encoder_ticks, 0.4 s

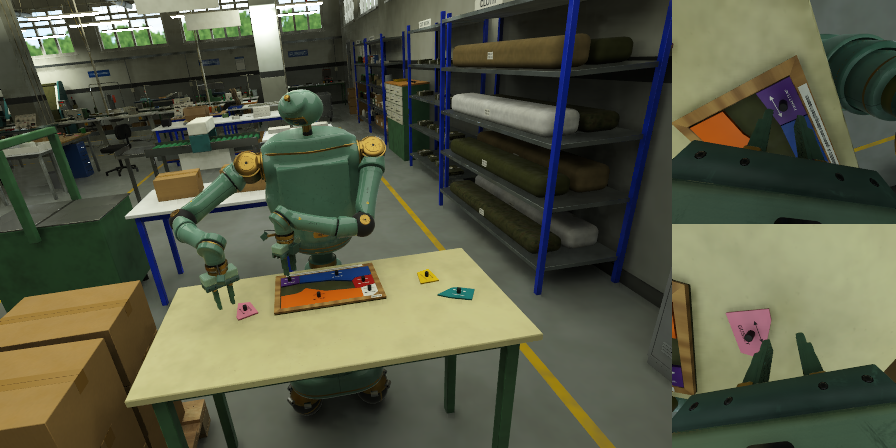R joints 41 58 -45 104 101 -112 42, 427 -353 59, -1 0 -100, 48 -87 0, 34. L joints 51 -12 -81 93 96 -136 16, 267 -137 58, 0 0 -100, -76 64 0, 31. Torso joints 369. Base. Camera 1559 -68 768, -92 9 -39, 13 99 -9
2514,2711,1535,3235,3197,774,2531,34,2629,1908,1122,3107,3145,506,2225,31,369,0,0,2048

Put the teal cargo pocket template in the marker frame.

2514,2711,1535,3237,3198,773,2532,34,2650,2010,1133,3196,3175,513,2410,31,368,0,0,2048
